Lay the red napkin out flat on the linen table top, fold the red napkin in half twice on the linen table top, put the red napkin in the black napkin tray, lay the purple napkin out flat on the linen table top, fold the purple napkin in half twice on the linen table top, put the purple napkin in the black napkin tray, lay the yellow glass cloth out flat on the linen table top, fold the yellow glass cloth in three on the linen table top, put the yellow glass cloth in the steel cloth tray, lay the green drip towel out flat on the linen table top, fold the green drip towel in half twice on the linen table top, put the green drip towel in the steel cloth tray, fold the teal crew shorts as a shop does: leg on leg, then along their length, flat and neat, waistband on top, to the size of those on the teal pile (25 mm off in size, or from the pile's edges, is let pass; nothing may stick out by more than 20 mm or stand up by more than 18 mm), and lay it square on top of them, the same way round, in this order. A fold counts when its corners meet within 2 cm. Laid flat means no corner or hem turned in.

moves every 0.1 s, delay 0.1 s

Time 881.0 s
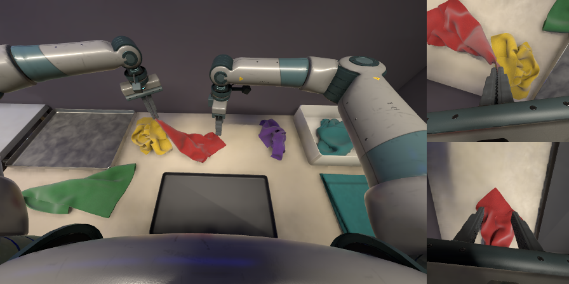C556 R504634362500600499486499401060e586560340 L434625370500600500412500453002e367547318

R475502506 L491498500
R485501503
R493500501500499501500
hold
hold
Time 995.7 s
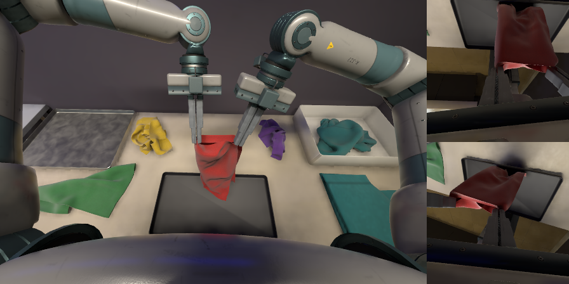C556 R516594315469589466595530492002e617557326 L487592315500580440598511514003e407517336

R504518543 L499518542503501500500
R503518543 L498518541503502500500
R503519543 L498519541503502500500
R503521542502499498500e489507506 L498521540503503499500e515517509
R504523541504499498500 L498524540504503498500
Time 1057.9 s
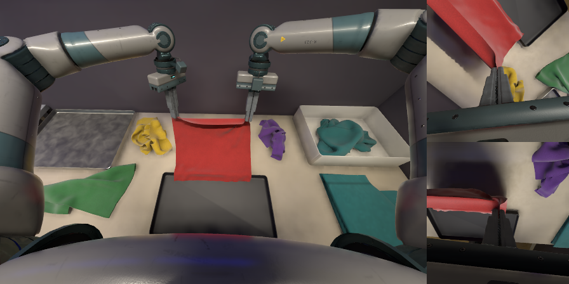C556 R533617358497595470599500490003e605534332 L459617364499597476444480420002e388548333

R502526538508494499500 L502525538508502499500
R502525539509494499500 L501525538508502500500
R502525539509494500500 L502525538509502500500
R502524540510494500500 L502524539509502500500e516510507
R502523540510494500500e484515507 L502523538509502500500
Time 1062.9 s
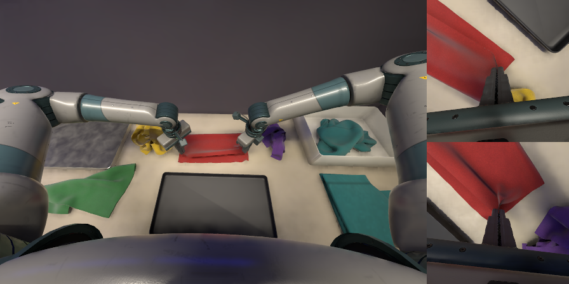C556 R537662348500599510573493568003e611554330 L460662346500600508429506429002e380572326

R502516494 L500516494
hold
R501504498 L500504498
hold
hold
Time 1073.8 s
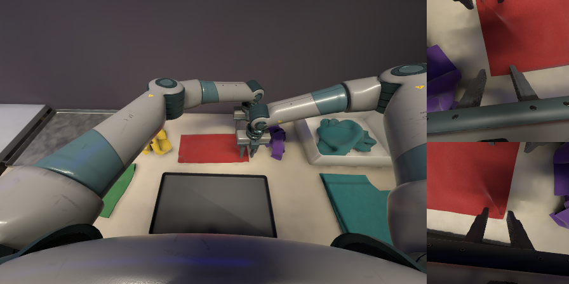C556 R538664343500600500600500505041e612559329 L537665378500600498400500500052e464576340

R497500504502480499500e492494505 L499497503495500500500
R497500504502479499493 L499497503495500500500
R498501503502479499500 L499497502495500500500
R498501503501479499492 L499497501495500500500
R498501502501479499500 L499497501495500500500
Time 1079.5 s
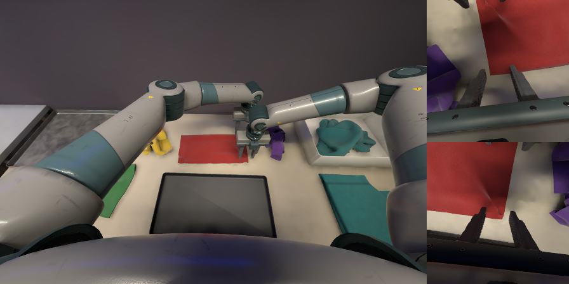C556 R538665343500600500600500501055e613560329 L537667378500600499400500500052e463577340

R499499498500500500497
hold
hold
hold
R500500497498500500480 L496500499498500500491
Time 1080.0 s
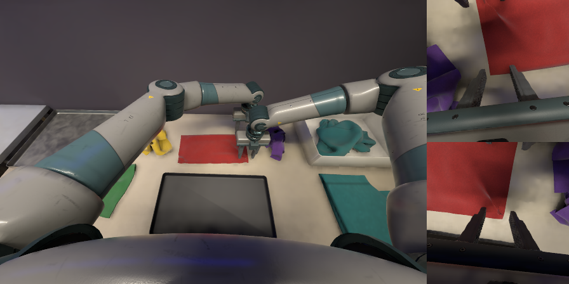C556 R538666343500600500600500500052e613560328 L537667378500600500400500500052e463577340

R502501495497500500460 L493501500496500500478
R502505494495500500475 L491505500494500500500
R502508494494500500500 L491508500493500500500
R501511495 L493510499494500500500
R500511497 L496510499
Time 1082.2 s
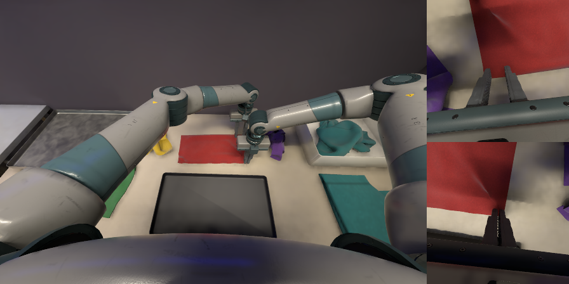C556 R539671339500600493600500500003e613564328 L534671378500600491400500500030e466581339

R499499495
R499499496
hold
hold
hold
R500497499 L499499498500500500505
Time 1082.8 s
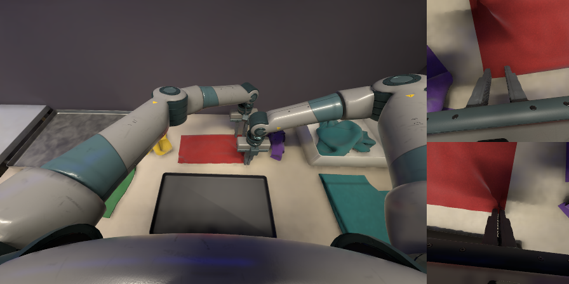C556 R539671337500600493600500500003e613565328 L534671378500600491400500500030e466581339

R500494500500500500510 L499496498500500500508
R500489500 L500491498501500500500
R499486502501500500537 L502487498502500500510
R497486507504500500500 L504486498505500500500
R496489513505500500511 L505489498507500500504
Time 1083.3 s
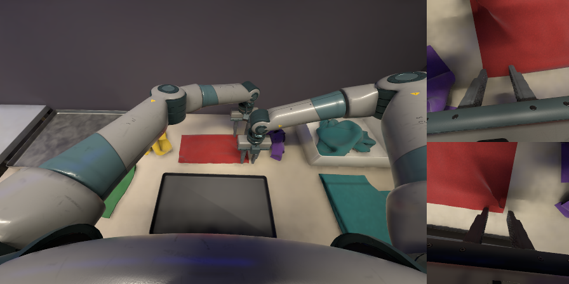C556 R539668337500600494600500500042e614563327 L535669378500600492400500500048e465580339

R496492515505500499500 L505492498506500500500
R497495514504500499500 L504495499505500499500
R497497509
R498498504502500500500
hold
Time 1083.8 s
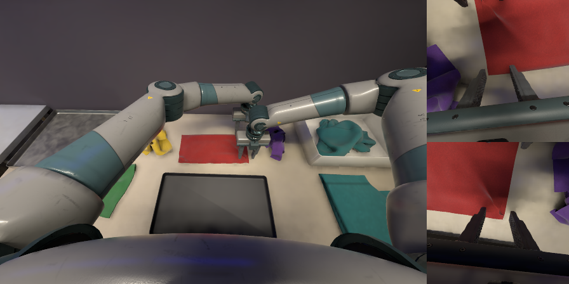C556 R538666343500600499600500500052e613561328 L537667378500600499400500500052e463578340

hold
hold
R501507498500500502491 L501505498500500502491
R502514498500501503500 L501510498500500504500
R503518498500501503500e504511496 L502514497
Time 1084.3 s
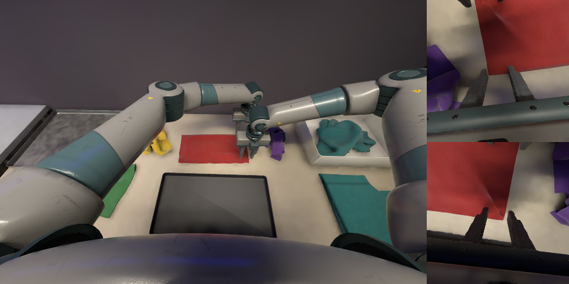C556 R538667343499600500600501500043e613561328 L537668378500600499400500500043e463578340

R502516499 L500514498
R500510499 L499509499
hold
L498502499
hold
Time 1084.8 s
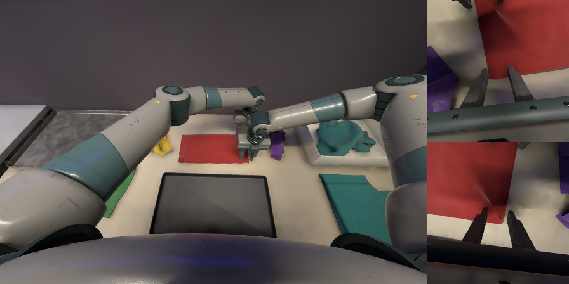C556 R539672343497600500600503500043e614565327 L538672377497600499400497500043e467580339

hold
hold
hold
R500500500
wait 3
R498500499500500500495 L498501499500500501493
R498500499500500500490 L497501499500500501490
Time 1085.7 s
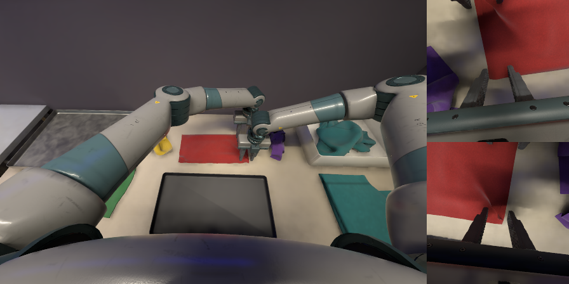C556 R539672343497600500600503500043e615565327 L538672378497600500400497500041e467581339

R496500499 L496501499
R496500499500500500493 L494501499500499500493
R495500499 L493501499
R495500499500500499496 L493501499500500500496
R495500499 L494501499
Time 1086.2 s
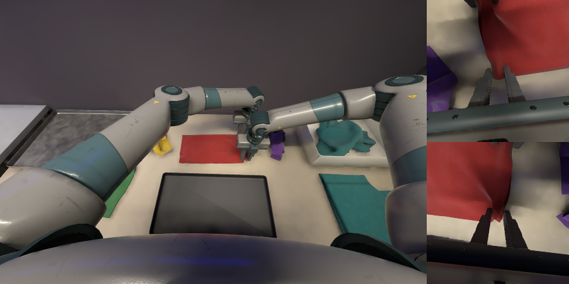C556 R538672343496600500600504500026e614565327 L537672378497600500400497499026e466581339

R495500499500500500495 L495501499500500500494
R495500500 L495501499
R496500499500500500495 L495500499500500500496
R495500499 L494500499e500498501
R495500499500500499496 L494501499500500500496
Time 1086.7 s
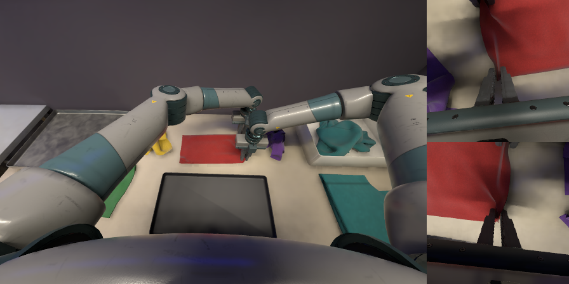C556 R536672343496600500600504499013e613565328 L535672378497600500400497499012e465581339

R495500499 L494500499
R495500499500500500495 L494500499500500500495
R495500499 L494500499
R495501499 L494501499
R496500498 L495500499
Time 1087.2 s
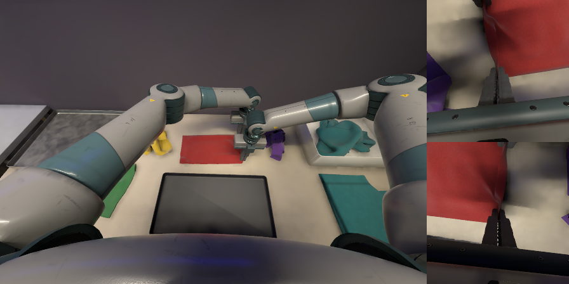C556 R535672343497600500600503500003e611565329 L534672378497600500400497500005e463580340

R497500498
hold
R498501499
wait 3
R499496499500499499500 L498497499500499499500
R498491498500498498500 L497492499
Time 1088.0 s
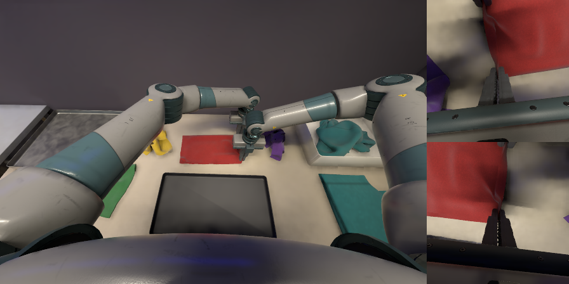C556 R534672343497600500600503500003e610566329 L533672377497600500400497500005e462580340

R495483499500498497500 L495483500500499497500
R492475499500498496500 L492475500500499496500
R486468499500498496500 L486468499500499496500
R480464498500499495500 L480464498500499495500
R474463499500499494500 L474463499500499495500
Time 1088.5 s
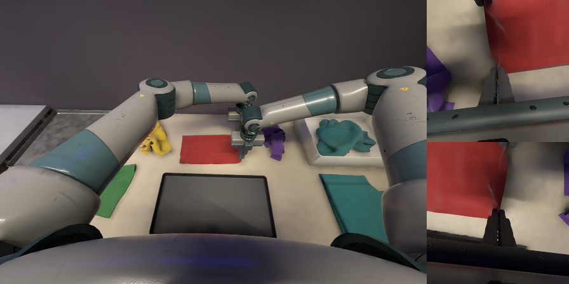C556 R532665343500600500600500502003e607561331 L530665377501600500400501498005e455576342

R470464498500500493500 L470464499500500493500e452482508
R467467499500500492500e454477519 L467467499500500492500
R465470498500500492500 L464470499500500492500
R462475498500500491500 L462474498499500491500
R460479498500500490500 L460478499499500490500
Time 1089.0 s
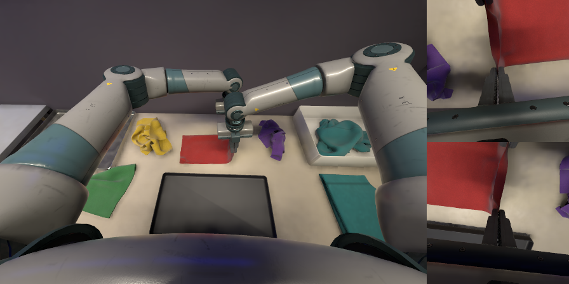C556 R519650343511599500599489503003e588550339 L518650377511599501401511497005e430568345

R458483498500500489500 L459483499499500489500
R458485498501500489500 L459486499500500489500
R464489498501500491500 L464490499500500491500
R472492498501500493500 L471492499500500493500
R483496498 L483496499500500496500
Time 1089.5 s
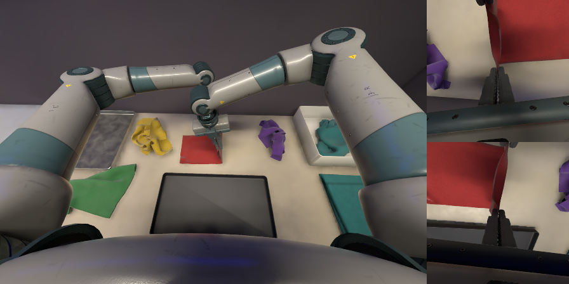C556 R504644342524597501597476502003e567547343 L503644377524597501403524497005e411568341

L492498499
L499499499
hold
hold
hold
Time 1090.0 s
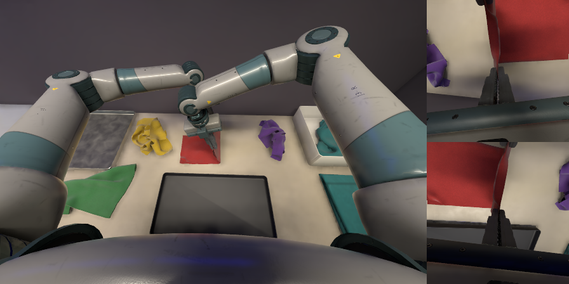C556 R500643342528596501596472502003e560547343 L498643377528596500404528497005e404569339

hold
hold
R502499498 L502499500
hold
hold
hold
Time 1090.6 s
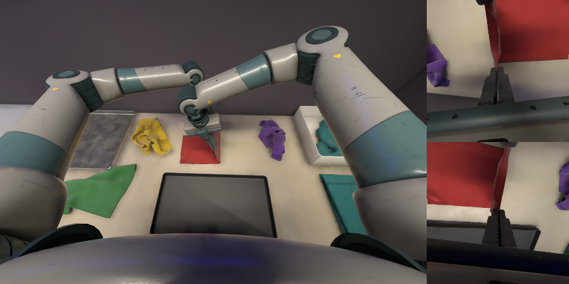C556 R500643342527596501596473502003e560547343 L499643377528596500404528497005e405569339

L501499499
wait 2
R494501498500500498500 L494502499500500498500
R486505498500500496500 L485505498500500496500
R474510497500500494500 L473510497500500494500e468509486
R465515496500500492500 L464514496501500492500
R460518496500500491500 L459518496501500491500
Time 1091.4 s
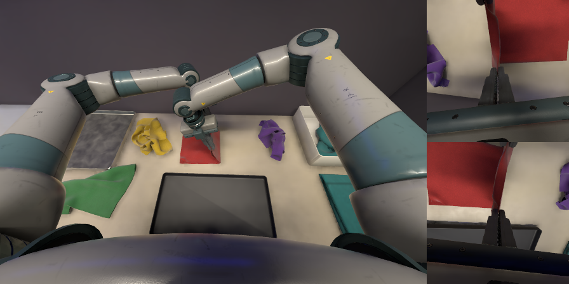C556 R496644342531595501595469502003e554548343 L495645377531595500405531497005e399571337

R458521497500500491500 L459521496501500490500
R460524498501500491500 L460524497500500491500
R461526499501500492500 L462526498500500492500
R465527499501499493500 L466527498500500493500
R468527499501499494500 L469527498500500493500
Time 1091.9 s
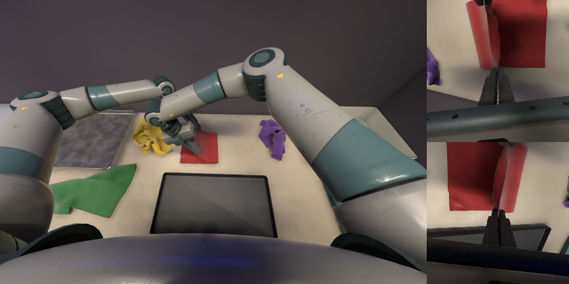C556 R480653341543590500590457502003e529558339 L479654376543590501410543498005e383577326

R471526499501499495500 L473526498500500494500
R476525499501500496500e469547477 L477525499501500495500e487514484
R483521499e483551481 L484521499
R491517499501500499500e494546485 L490516499
R498511499 L496510499
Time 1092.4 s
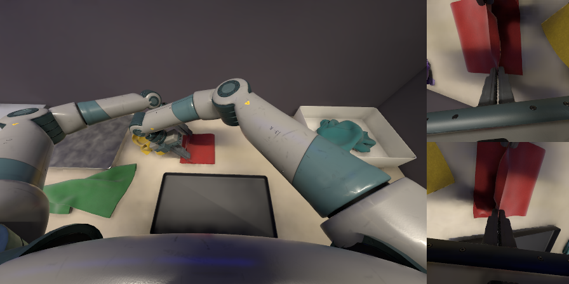C556 R468664341550587500587450502003e514573330 L468665376550587501413550498005e375584318

L499504499
hold
hold
hold
hold
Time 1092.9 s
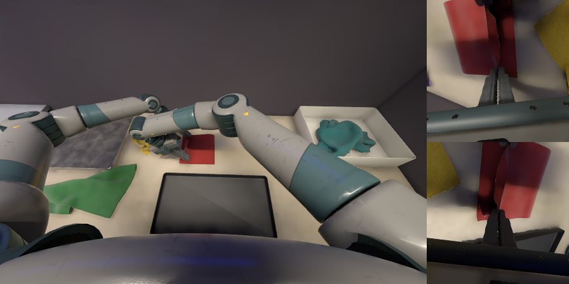C556 R467668341550587501587450502003e513580328 L466668376550587501413550498005e375586317

hold
hold
L502498499
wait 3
R499496499500500502517 L500496499500500502515
R496493499500500504524 L497494499500500505523
R490491499500500508500 L490492499500500508500
R483491499500500511500 L482491499500500511500
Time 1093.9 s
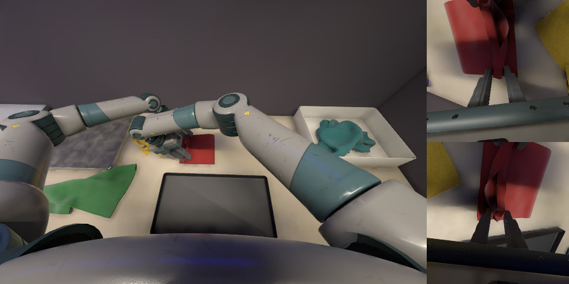C556 R467667341548587501587452502027e514580329 L466667376549587501413549498028e375585317

R477492499500500514500 L476492498499500513500
R474493498500500515500 L474493498499500515500
R477491498500500517500 L477490498500500517500
R482488499500500517504 L481487498500500517500
R489485499500500515500 L488485499500500515500
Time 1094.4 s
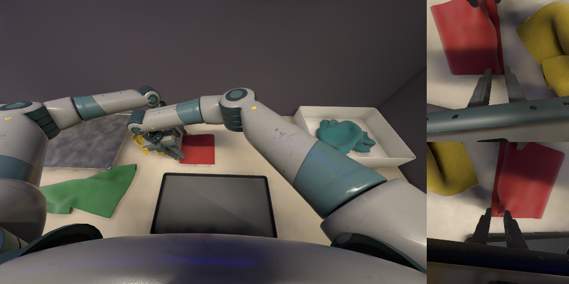C556 R458664341532595501595468502027e519577332 L457665375532595500405532498028e375578320

R494486499499500511500 L493486499500500511500
R497490498499500506497 L497490500
L499494499500500503500
hold
hold
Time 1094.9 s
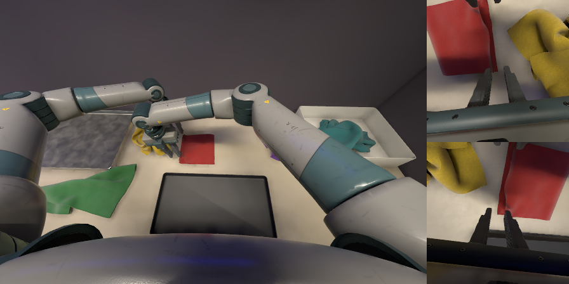C556 R454660341518598500598482503028e525576335 L453660375518598501402518498028e377573323

hold
hold
hold
hold
R508499498500500502493 L507499499500500502493
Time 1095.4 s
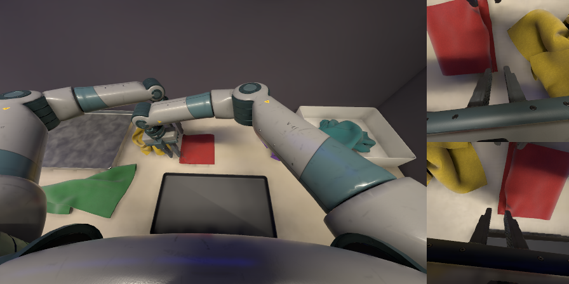C556 R454660341518598500598482503028e526576335 L453660375518598500402518498028e377573323

R517499498500500505481 L516499500500500505481
R529499498500500508500 L529499500500500508500e534496524
R538501497500500511492 L538500501500500511493
R542505498500500511500 L542505500500501512500
R541510498500501511500 L541510499500500511500
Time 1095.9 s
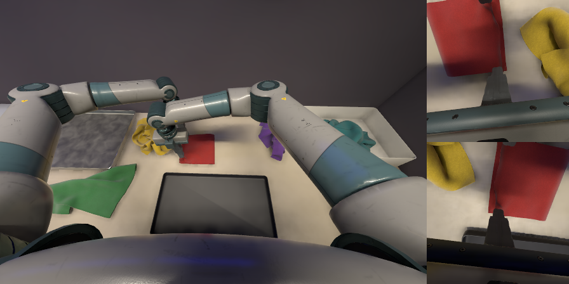C556 R464660340509600501600491503000e539576338 L463660376509600500400509498000e386572329

R530515498 L530516499500500508500
R518519498499500504500 L517519498
R503518498 L503518499
R493515499 L493515499
R486509499 L487509499
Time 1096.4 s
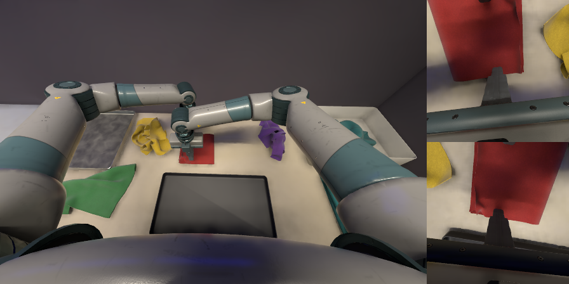C556 R472666340500600500600500502000e555581339 L471667376500600500400500498000e400575336

R483505499 L484505498
R483502499 L484502498
R485501499 L485501498
R486500499 L486500499
R487501499 L487501499
